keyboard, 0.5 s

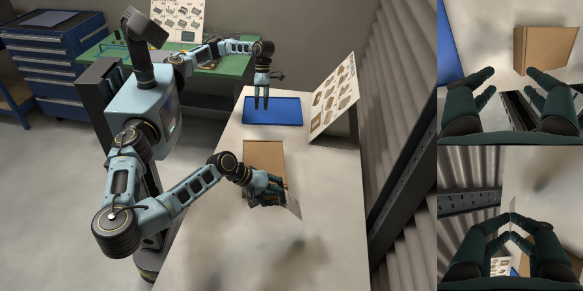R 146 700 532, 77 64 -3, -64 77 1, 0, tips 18 -5 130, 19 5 130, -19 4 130, -19 -5 130. L 141 691 1009, -4 93 -37, -11 -37 -92, 50, tips 19 34 132, 19 -33 131, -19 -33 131, -19 33 131. Base. Camera 1687, -4 67 74, 100 6 0

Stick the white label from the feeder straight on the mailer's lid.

R> a10 f8 w145 e1 l1 middle 0 1 1 L> x1
